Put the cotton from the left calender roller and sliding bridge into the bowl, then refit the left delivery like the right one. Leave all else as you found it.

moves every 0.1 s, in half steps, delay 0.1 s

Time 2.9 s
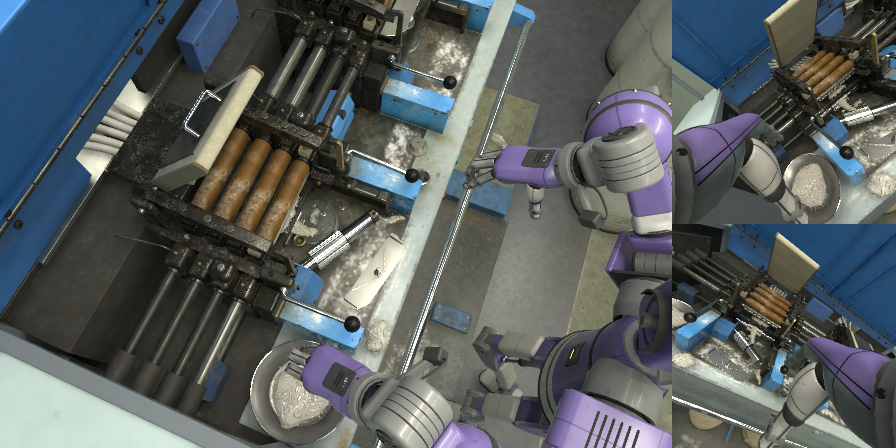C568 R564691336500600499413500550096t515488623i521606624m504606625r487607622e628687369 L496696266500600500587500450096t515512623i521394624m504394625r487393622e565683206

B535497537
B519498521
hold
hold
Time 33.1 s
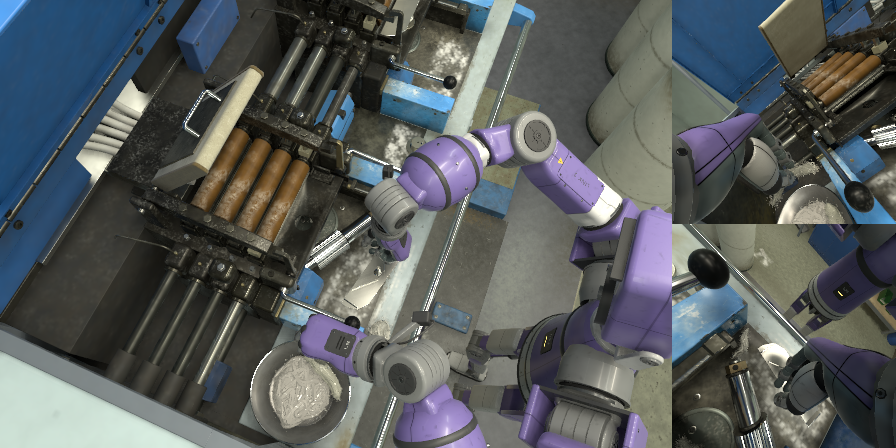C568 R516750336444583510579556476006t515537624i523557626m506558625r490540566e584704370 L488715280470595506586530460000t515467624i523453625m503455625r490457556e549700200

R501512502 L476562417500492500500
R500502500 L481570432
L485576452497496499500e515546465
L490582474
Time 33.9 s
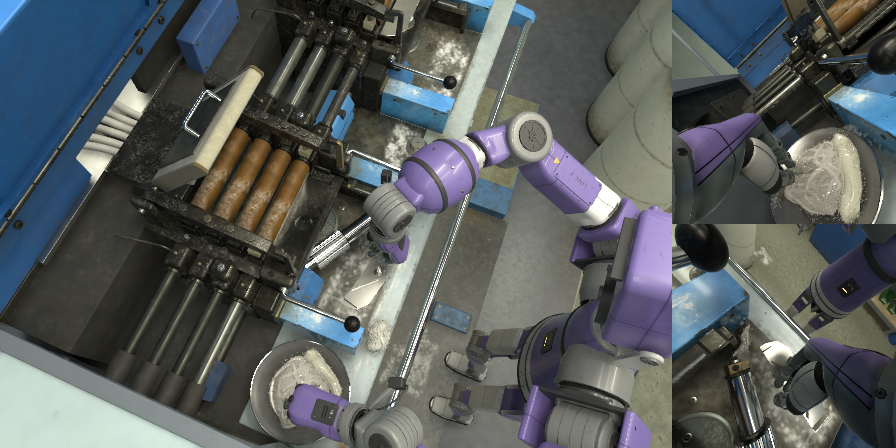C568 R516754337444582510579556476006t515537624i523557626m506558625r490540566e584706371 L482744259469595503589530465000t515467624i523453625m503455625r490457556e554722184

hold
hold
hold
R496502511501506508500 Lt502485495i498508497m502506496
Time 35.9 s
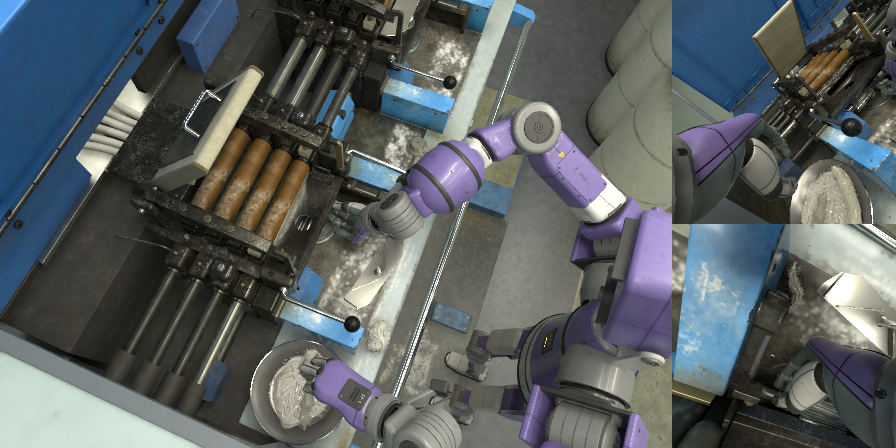C568 R495755360418528551518595476007t516535625i523557626m506558625r490540566e589705377 L494717267462592508571535438030t515476624i523430625m506430625r490460566e555715185

Rt499501499m500499500 L537466529495536509500e497494503
Rt499503499 L538464527496534511500e499490503
R498500501500500500500 L538468527493532510500e498490505
L529474520494526507500
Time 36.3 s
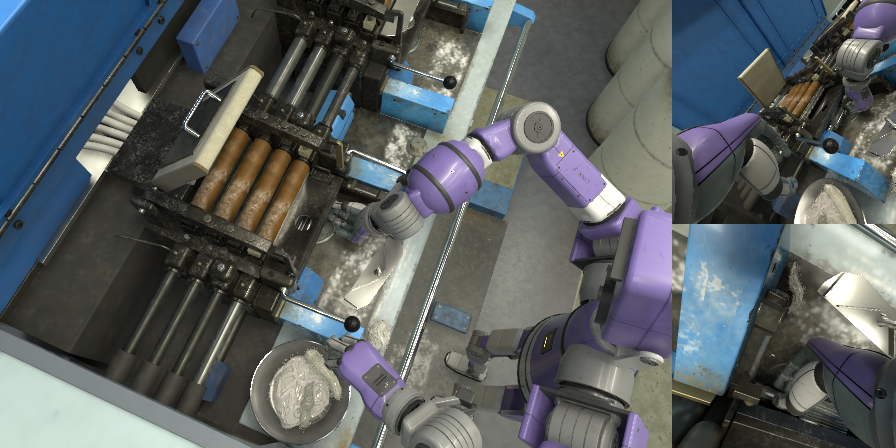C568 R495755360418528551518595476007t516535624i523557626m507558626r490540566e589705377 L502710273458589515550537421030t515476624i523430625m506430625r490460566e555714186

Rt499502500 L518484516497518503500
L509492509499510503500
Rm500498499
L500500500
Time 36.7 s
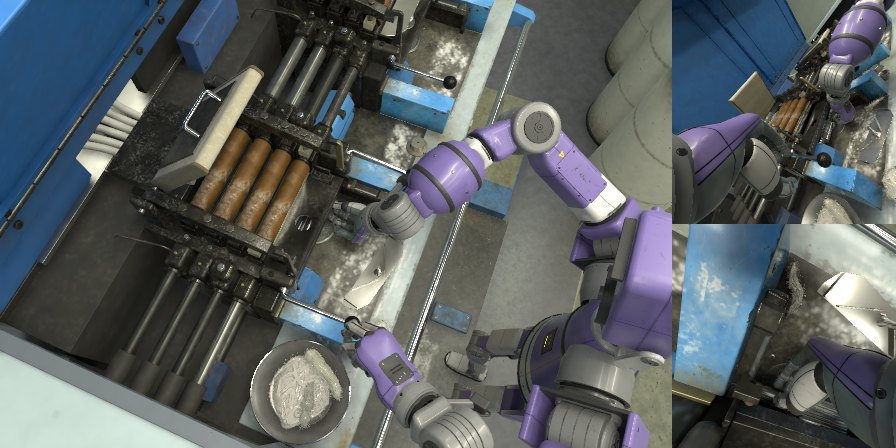C568 R495755360418528551518595476007t515536624i523557626m507558626r490540566e589705377 L507706276457588519536536414030t515476624i523430625m506430625r490460566e554712187

hold
Rm499498499
hold
hold
Rt500502499 L496502500
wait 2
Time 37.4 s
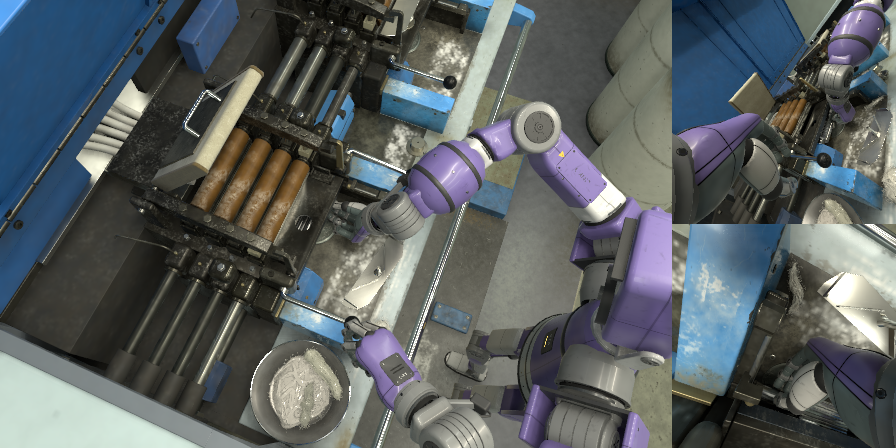C568 R496755360418528551518595476007t514536624i523557626m506558625r490540566e589705377 L507706276457588519536536414030t515476624i523430625m506430625r490460566e554713187

hold
R516494491505494502500t500500499i500503500m500501499
R535486480511490504500t500493500i500509500m500507499e526474508
R541474475514486507500t500490500i500509499m501509500
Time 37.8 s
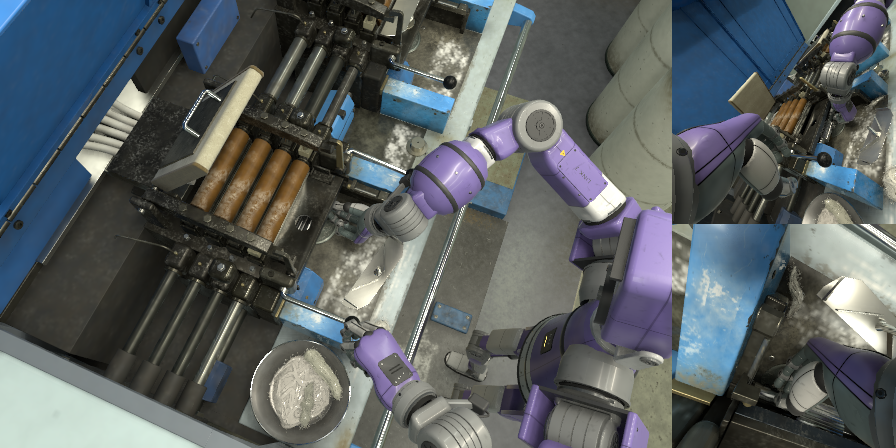C568 R498754359417526549517596479007t515536624i523558626m506558624r490540566e590705377 L507706276457588519536536414030t515476624i523430625m506430625r490460566e554713187

R536464477514484507500i500507500
R520454480513484505500
R502448486511486506500
R481464497509492505500
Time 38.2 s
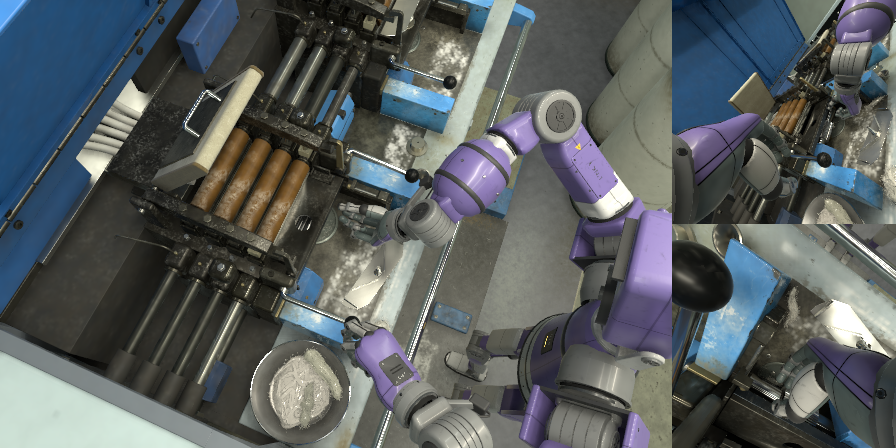C568 R503745354411517542514599491024t515527624i523567626m507566625r490540566e595698379 L507706276457588519536536414030t515476624i523430625m506430625r490460566e554713187

R468482508t500500501
R466496513
R471500513
R484502507
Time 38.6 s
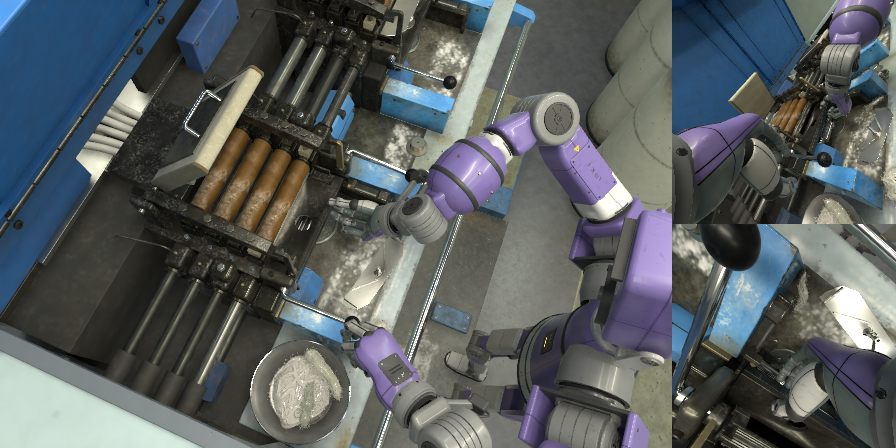C568 R497741355410515540513599494025t514527625i523567626m507566625r490540566e594698377 L507706276457588519536536414030t515476624i523430625m506430625r490460566e554713187

hold
hold
R500500500
Rt500504500i500496500m500498501
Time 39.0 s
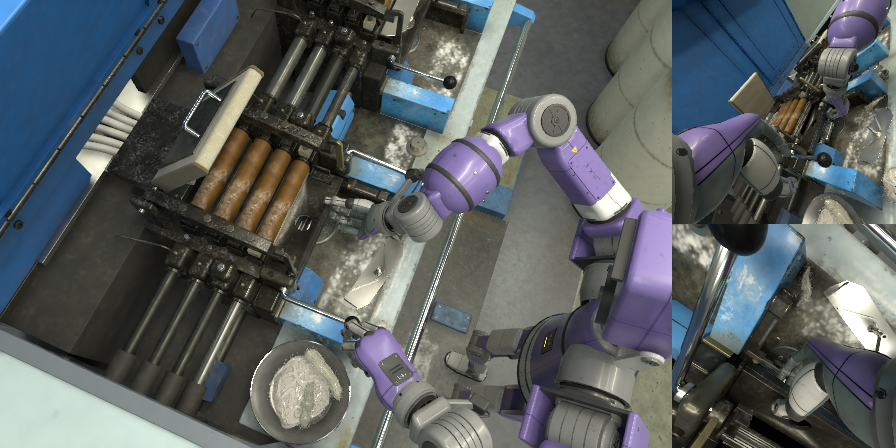C568 R496741356409514540513599494025t515527625i523567626m507566625r490540566e593699377 L507706276457588519536536414030t515476624i523430625m506430625r490460566e554713187

Rt500506500i500494500m500496501
Rt500506500i500494500m500495500
Ri500499500m500494500
R502498499t501505499i500496499m499497499
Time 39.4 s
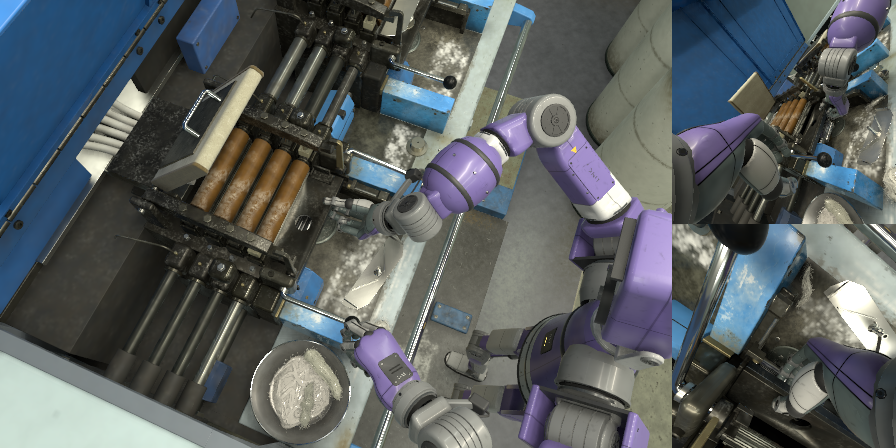C568 R496741356409514540513599494018t515531625i524563626m507563626r490540566e593699377 L507706276457588519536536414030t515476624i523430625m506430625r490460566e554713187

R507498497t501513496i499492497m499495497r500500498
R515498493t502520493i498488496m499492495r500500497
R518498492500498500500t502521492i498488496m500490495r500500497e512488501
R519498494i498487496r500500497
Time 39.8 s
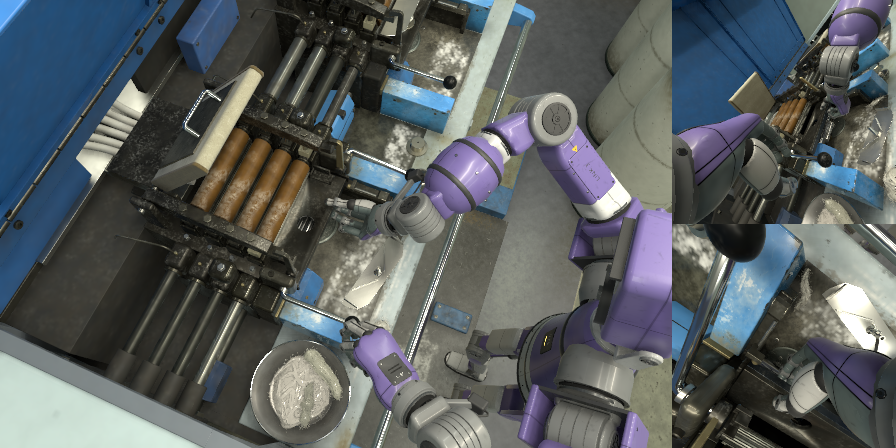C568 R497741355409514540513599494014t515533624i524563626m506562625r490540564e594699377 L507706276457588519536536414030t515476624i523430625m506430625r490460566e554713187

Rt502519493r500500497
Rt502518494m499490496r500500497
Rr500500497
hold
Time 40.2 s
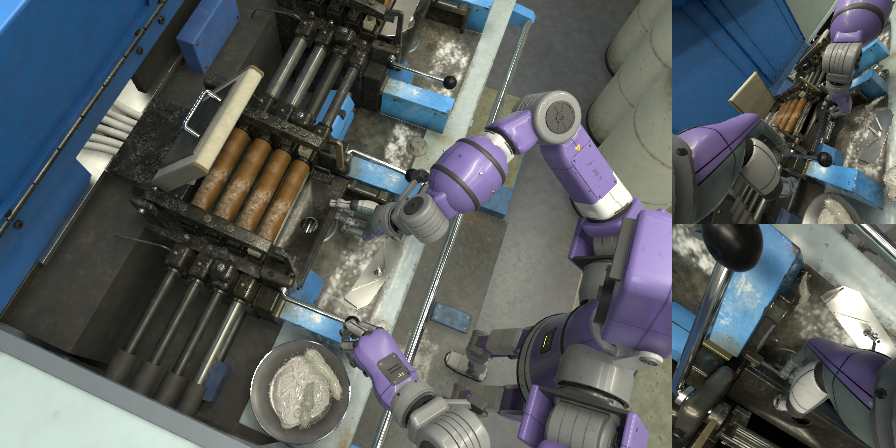C568 R498741355409513539512599494013t515534624i524563626m507561625r490540560e595697377 L506706276457588519536536414030t515476624i523430625m506430625r490460566e554713187

Rt502514496i499490497m499493497
Rt501505499i500497499m500498499r500500501
Rt500499500i500501500m500501500
Rt500499500m500501500
Rt500498500i499501500m500501500
Rt500498500i500502500m500502499
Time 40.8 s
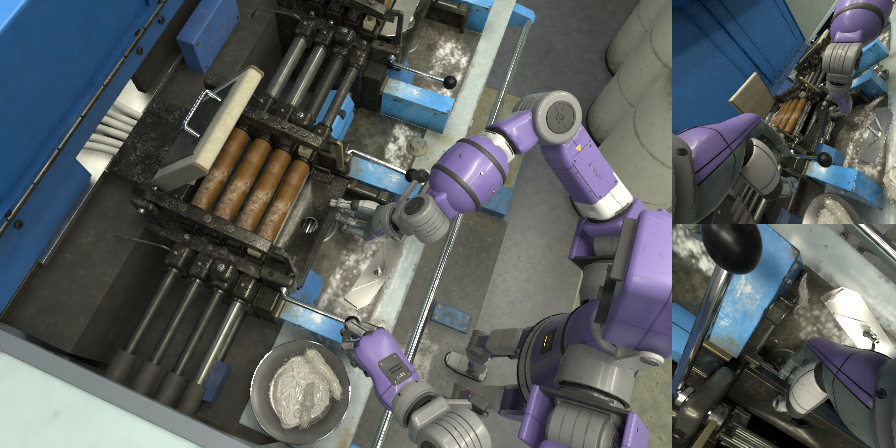C568 R499741355409514539512599494018t514532624i524565626m506564626r490540560e595697377 L507706276457588519536536414030t515476624i523430625m506430625r490460566e554712187

Rt500495500i500505500m500504499r500500501
Rt501489500i500510499m500510498r500500503
Rt501485500i500513499m500516498r500500504
Rt501484500i500513499m500516499r500500504
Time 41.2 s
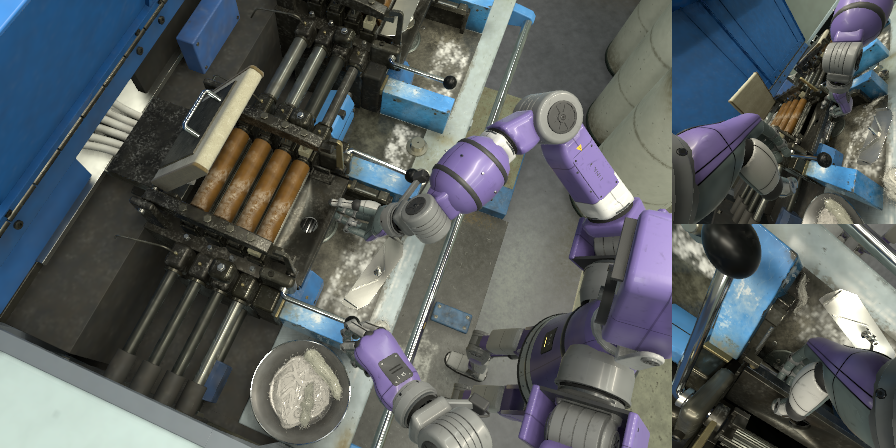C568 R499741355409514539513599494029t514526625i524571626m506569625r490540561e595697377 L507706276457588519536536414030t515476624i523430625m506430625r490460566e554712187

Rt500489500m500509501r500500503
R500500500
Rr500500501
Rm500499500
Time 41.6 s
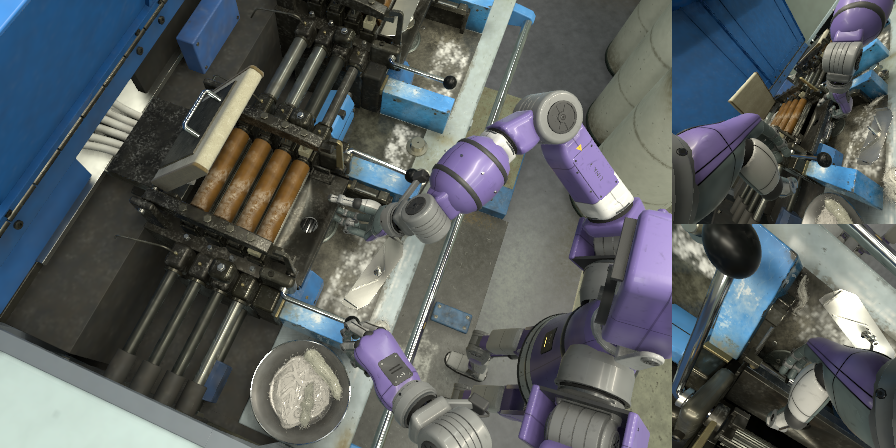C568 R499741355409514539513599494058t515511625i524583625m506584625r490540565e595697377 L507706276457588519536536414030t515476624i523430625m506430625r490460566e554713187

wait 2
R504498498
R519490494498502495500
R535478491492506492500
R537476494486514498500
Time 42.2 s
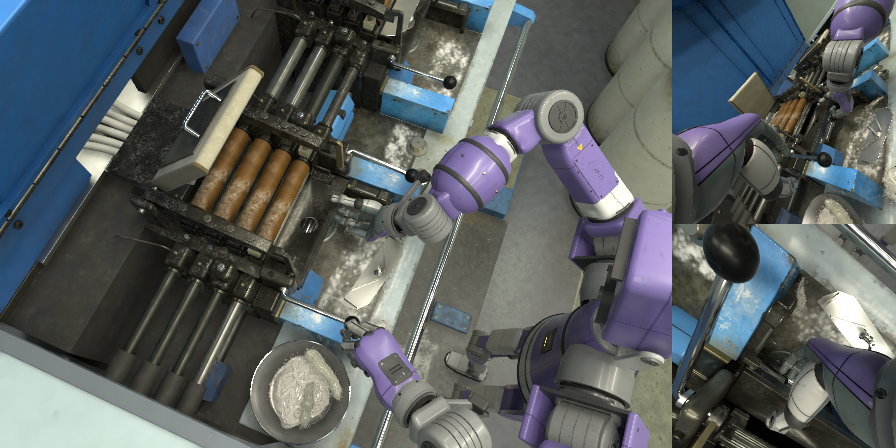C568 R501740354410516540514599493058t515510625i524584625m506583625r490540566e596696377 L507706276457588519536536414030t515476624i523430625m506430625r490460566e554713187

R531480501482524508500
R525480506480528513500
R521480508479528516500
R519480509479530516500
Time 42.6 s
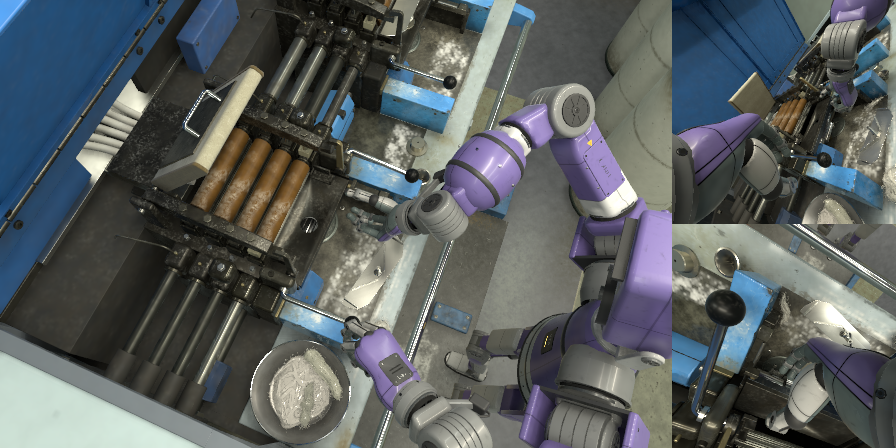C568 R508736354415518550508598480058t515510625i524584625m506583625r490540566e600694379 L507706276457588519536536414030t515476624i523430625m506430625r490460566e554713187

R517480510481530515500
R517482508481528515500e513488499
R517484510481528515500
R520480511479530516500
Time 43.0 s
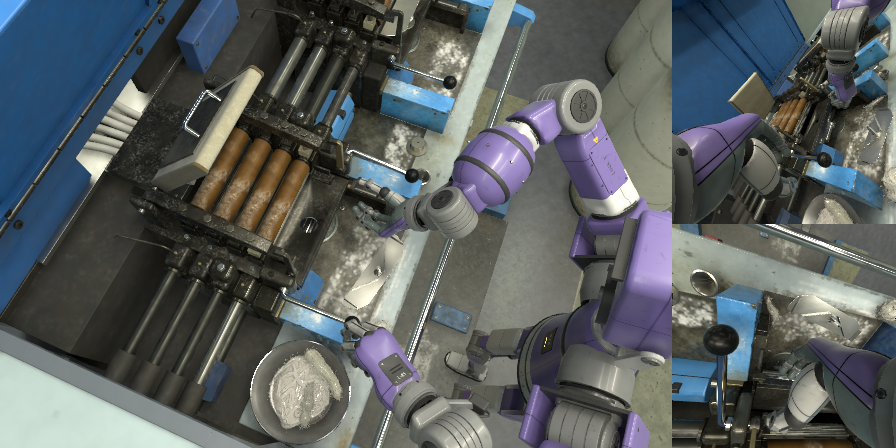C568 R512732357426517565491593465058t515510625i524584625m506583625r490540566e602692379 L507706276457588519536536414030t515476624i523430625m506430625r490460566e554712187

R520482511481530515500
R520480511481530515500
R517480510481528515500
R517480510481528515500
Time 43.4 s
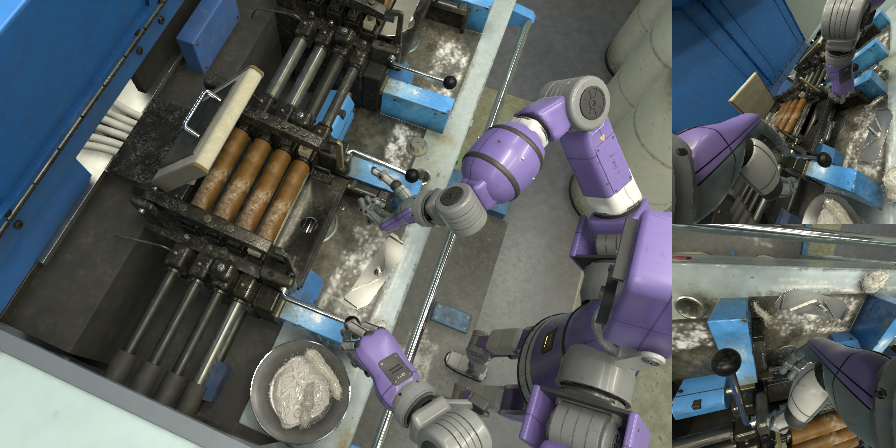C568 R517728360439520577472585456058t515510625i524584625m506583625r490540566e605691380 L507706276457588519536536414030t515476624i523430625m506430625r490460566e554712187

R516480512481530515500
R516482511479530516500
R516484511481528515500e513490501
R516486511481530517500
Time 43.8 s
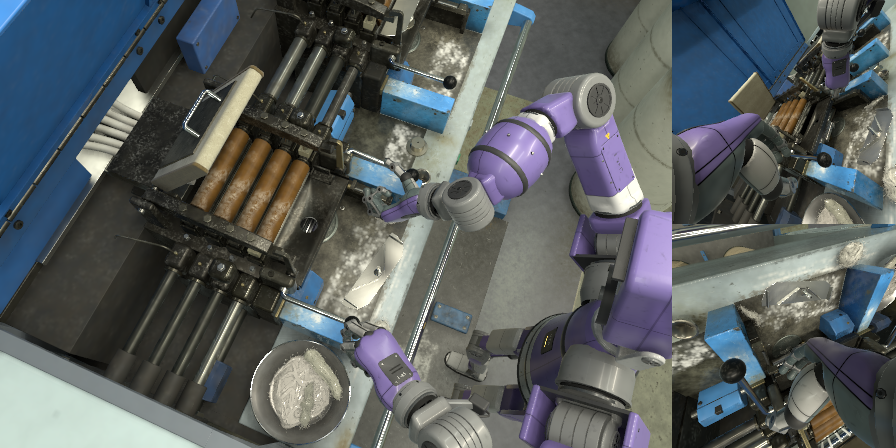C568 R521724362454525585453574452058t515510625i524584625m506583625r490540566e607690381 L507706276457588519536536414030t515476624i523430625m506430625r490460566e554712187

R515488509481530515500
R512486508479528516500
R511488510481528515500
R509492511481530515500
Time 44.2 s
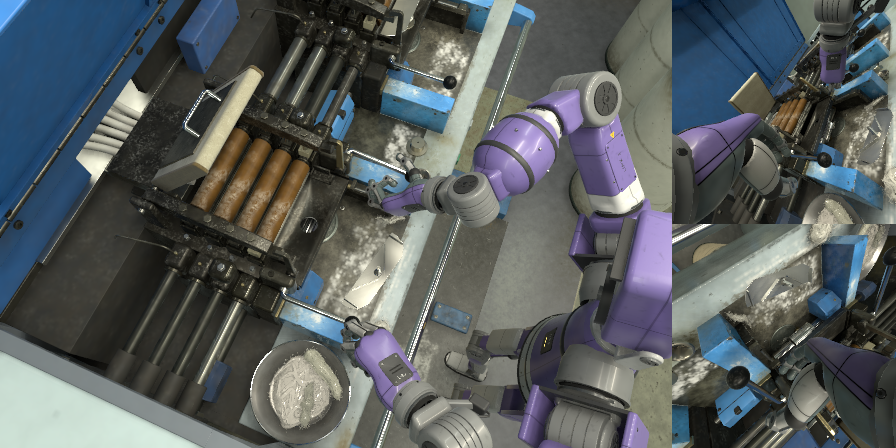C568 R525721364469534589434560454058t515510625i524584625m506583625r490540566e609688380 L507706276457588519536536414030t515476624i523430625m506430625r490460566e554713187

R509492509481530515500
R507494510481528515500
R507496510481528515500
R508496512479528516500e506496499
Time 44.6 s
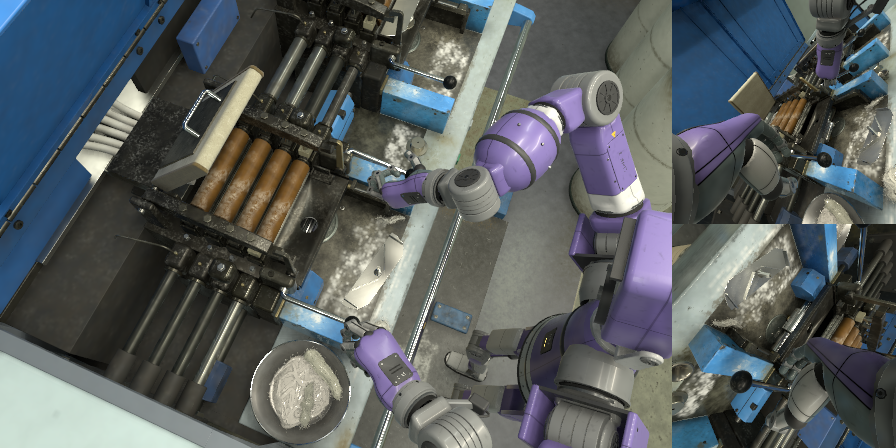C568 R527720366484544588419546462058t515510625i524584625m506583625r490540566e609688381 L507706276457588519536536414030t515476624i523430625m506430625r490460566e554713187

R507494510481528515500
R507494510481528515500
R507500510480530513500
R506496513480530513500
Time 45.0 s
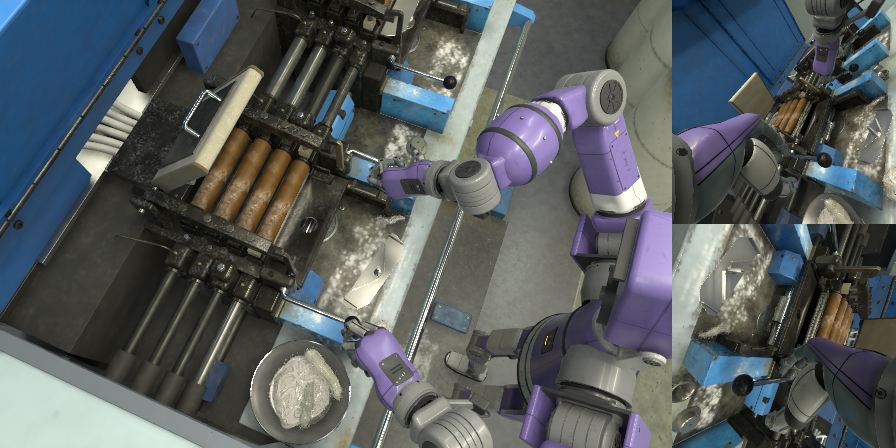C568 R530720368496556583408531475058t515510625i524584625m506583625r490540566e610688381 L507706276457588519536536414030t515476624i523430625m506430625r490460566e554712187

R508494514479528516500
R509496516479528516500
R509498516481528515500
R509500516481528515500
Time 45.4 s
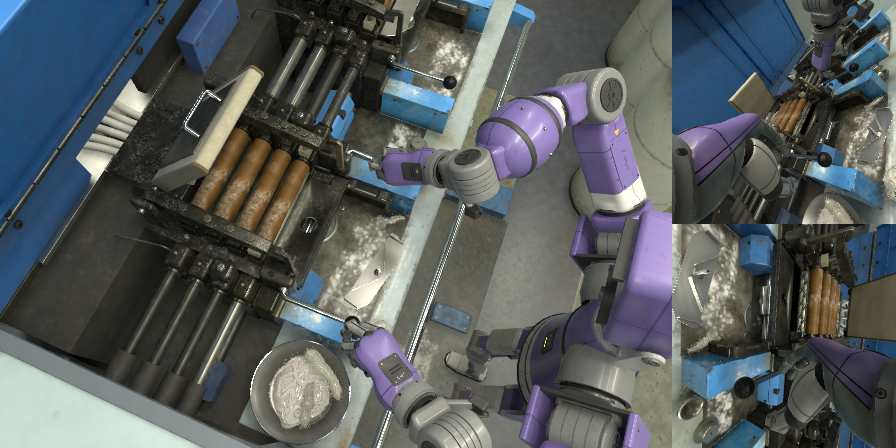C568 R532719371506569573402517492058t515510625i524584625m506583625r490540566e612689382 L507706276457588519536536414030t515476624i523430625m506430625r490460566e554712187

R511502519481530515500e512500508
R511502524480530513500
R512504527480530513500
R515504533481530515500
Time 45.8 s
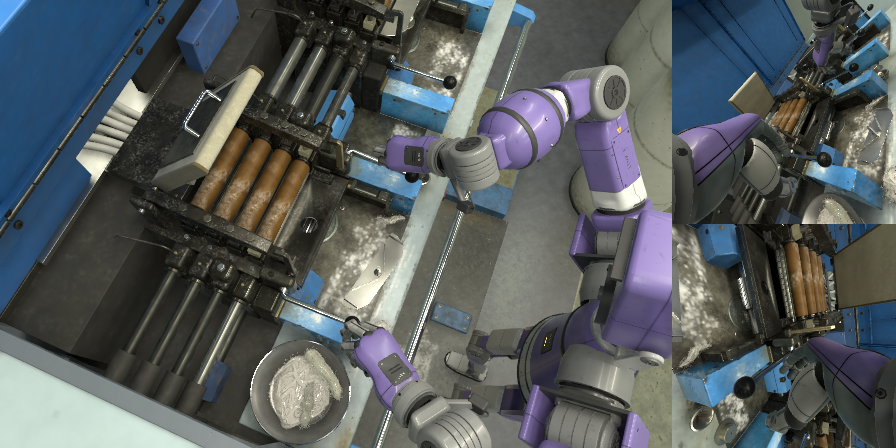C568 R534720374513579560401507512058t515510625i524584625m506583625r490540566e614689384 L507706276457588519536536414030t515476624i523430625m506430625r490460566e554713187

R515510535481528515500
R515512539480528513500
R516510541480528513500
R516510541480530513500
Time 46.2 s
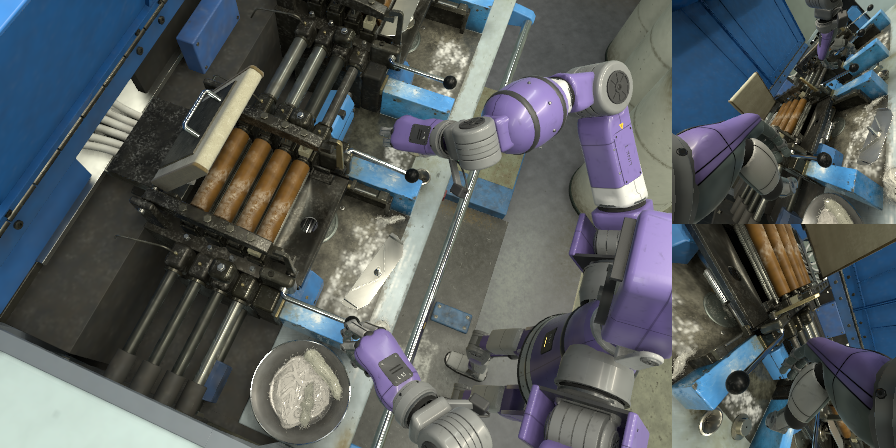C568 R537722381515589544405499533058t515510625i524584625m506583625r490540566e618692389 L507706276457588519536536414030t515476624i523430625m506430625r490460566e554713187

R519510542481530515500e529516522
R519510542481530515500e529514520
R519510542480530513500e528514518
R518516545480530513500
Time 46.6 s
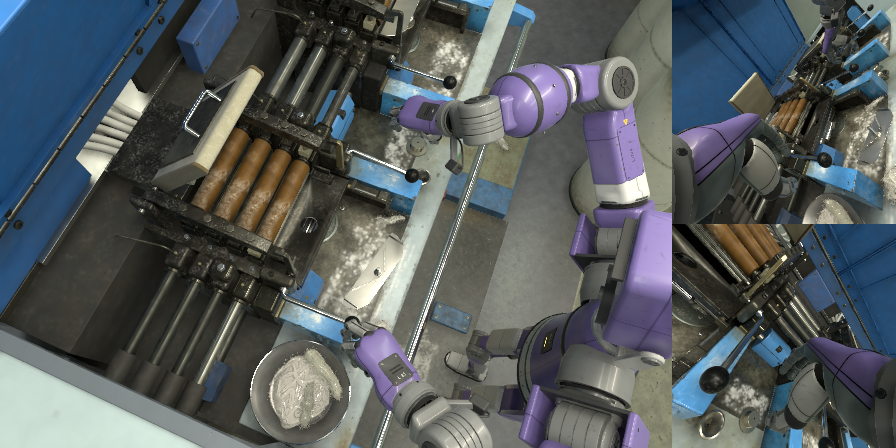C568 R541724389512596527415495553058t515510625i524584625m506583625r490540566e624696393 L507706276456588519536536414030t515476624i523430625m506430625r490460566e554712187

R520510544481530515500
R521520543482528513500
R521528541482528513500
R516552537483526512500
